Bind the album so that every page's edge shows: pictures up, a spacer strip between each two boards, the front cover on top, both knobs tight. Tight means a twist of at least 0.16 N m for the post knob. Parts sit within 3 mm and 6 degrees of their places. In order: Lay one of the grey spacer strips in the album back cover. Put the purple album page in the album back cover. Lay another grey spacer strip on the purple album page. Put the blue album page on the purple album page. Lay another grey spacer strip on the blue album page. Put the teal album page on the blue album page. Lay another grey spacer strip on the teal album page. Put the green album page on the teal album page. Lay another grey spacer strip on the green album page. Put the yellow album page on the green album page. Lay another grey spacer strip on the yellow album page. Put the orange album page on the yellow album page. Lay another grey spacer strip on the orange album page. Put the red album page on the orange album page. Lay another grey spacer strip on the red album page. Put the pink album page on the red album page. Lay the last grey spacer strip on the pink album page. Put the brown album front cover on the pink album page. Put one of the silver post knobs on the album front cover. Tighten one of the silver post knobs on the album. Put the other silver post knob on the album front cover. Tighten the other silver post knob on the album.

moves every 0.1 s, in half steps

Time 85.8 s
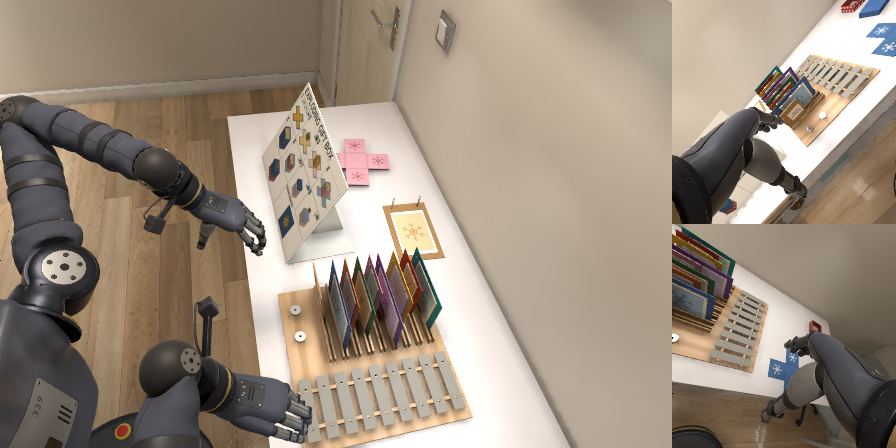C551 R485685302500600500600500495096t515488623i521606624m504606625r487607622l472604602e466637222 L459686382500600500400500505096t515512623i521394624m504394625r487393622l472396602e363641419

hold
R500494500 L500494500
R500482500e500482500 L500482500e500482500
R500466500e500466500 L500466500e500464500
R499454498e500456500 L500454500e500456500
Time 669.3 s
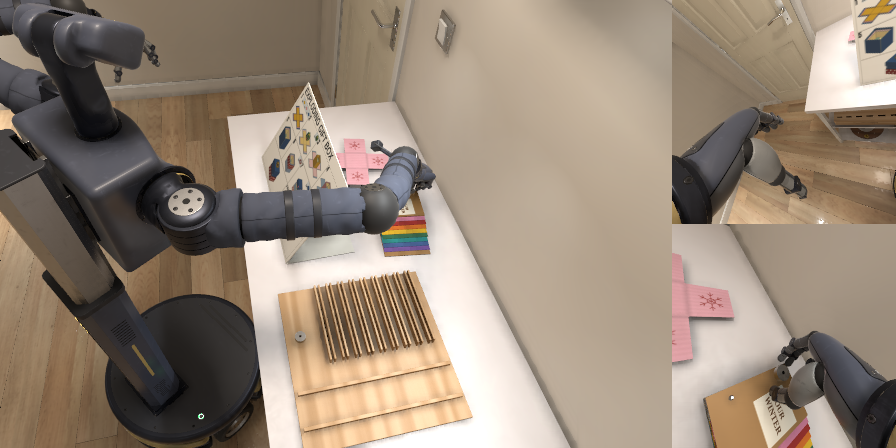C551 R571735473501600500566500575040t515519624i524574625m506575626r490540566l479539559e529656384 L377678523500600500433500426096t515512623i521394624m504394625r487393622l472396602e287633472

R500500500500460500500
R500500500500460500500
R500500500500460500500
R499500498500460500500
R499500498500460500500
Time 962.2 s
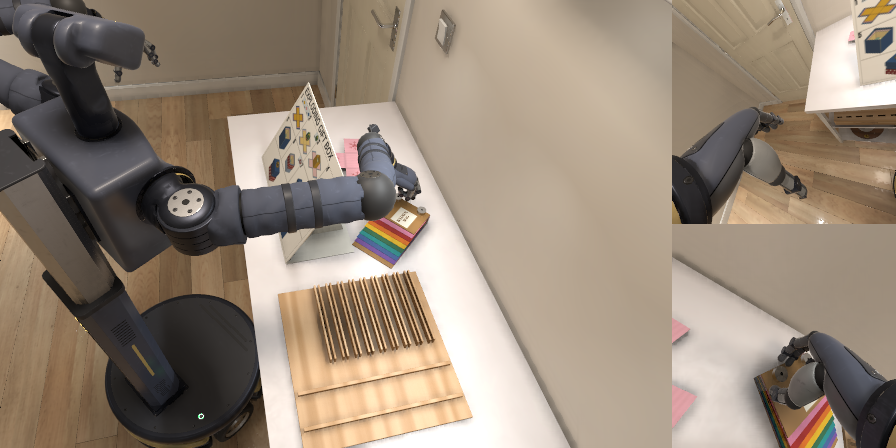C551 R562734467500600500600500507040t515519624i524574625m506574625r490541566l478540559e528654392 L377678523500600500433500426096t515512623i521394624m504394625r487393622l472396602e287633472

R500500500500462500500e505492467
R500500500500460500500l501499501 Le500500500
R502500499500462500500
R499500498500462500500e502496472
R500498500502462499500
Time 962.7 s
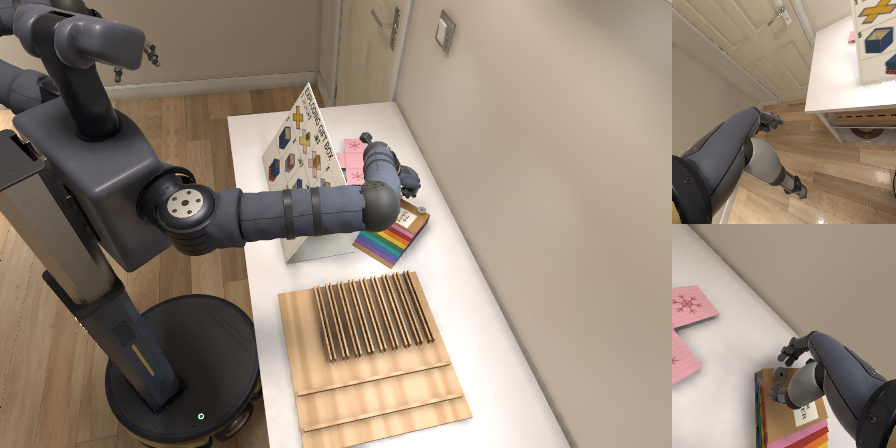C551 R562734467500600500591500542040t515519624i524574625m506574625r490540566l479539560e529653384 L377678523500600500433500426096t515512623i521394624m504394625r487393622l472396602e287633472

R500500500502462499500
R500500500500462500500
R500500500500462500500
R500500500501462502500
R500498500501462502500e500494485
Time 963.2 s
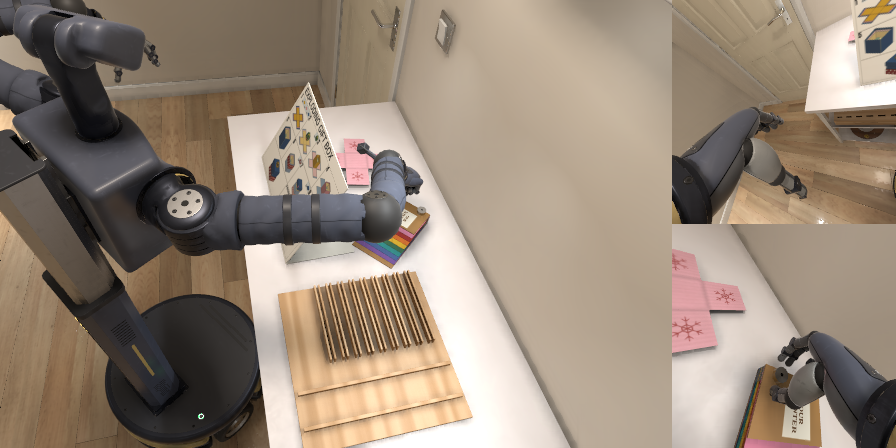C551 R562734467500600500570500571040t515519624i524574625m506574625r490540566l479539560e529653378 L377678523500600500433500426096t515512623i521394624m504394625r487393622l472396602e287634472

R502498499500462500500
R500500500502460499500
R499502498500460500500
R501500498500462500500
R500500500500462500500
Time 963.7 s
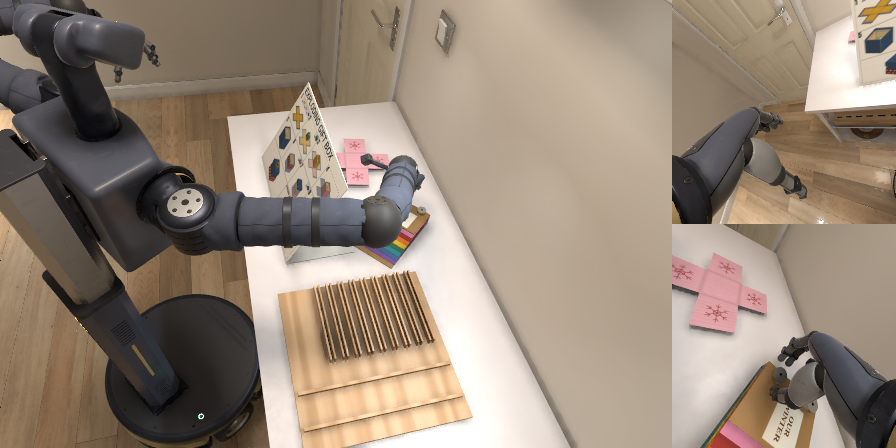C551 R562734467500600500541500591040t515519624i524574625m506574625r490540566l479539560e529654375 L377678523500600500433500426096t515512623i521394624m504394625r487393622l472396602e287633472

R498502501500460500500
R500500500500460500500
R499500498500460500500
R499500498500460500500
R500500500502460499500
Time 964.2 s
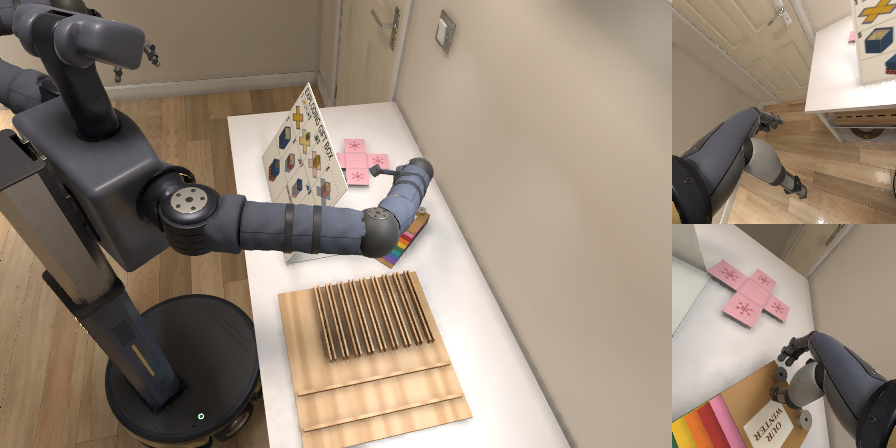C551 R562734467500600500506500600040t515519624i524574625m506574625r490540566l479539560e529661375 L377678523500600500433500426096t515512623i521394624m504394625r487393622l472396602e287633472

R500500500502462499500
R500500500500462500500e499514523
R500500500500460500500
R500500500500460500500
R499502498500462500500
